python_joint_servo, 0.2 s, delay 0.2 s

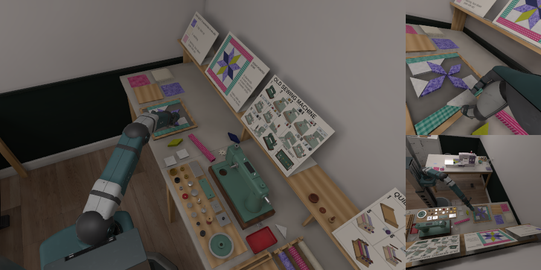R joints 41 70 59 10 30, 663 -479 104, 29 14 -95, 44 -90 0, 17, tips 16 25 124, 15 70 125, 7 44 68. Torso joints 687. Base. Camera -358 -116 1247, 57 -33 -75, -43 -90 7
arm.servo_j([0.711, 1.225, 1.023, 0.178, 0.515])
arm.gripper.move(0.017)
arm.move_thumb(0.016, 0.025, 0.124)
arm.move_index(0.015, 0.070, 0.125)
arm.move_middle(0.007, 0.044, 0.068)
torso.move(0.687)
base.move(0.000, 0.000, 0.000)

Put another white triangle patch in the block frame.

arm.servo_j([0.712, 1.219, 1.033, 0.172, 0.516])
arm.gripper.move(0.002)
arm.move_thumb(0.016, 0.029, 0.123)
arm.move_index(0.015, 0.066, 0.125)
arm.move_middle(0.007, 0.044, 0.069)
base.move(0.070, 0.000, -0.003)
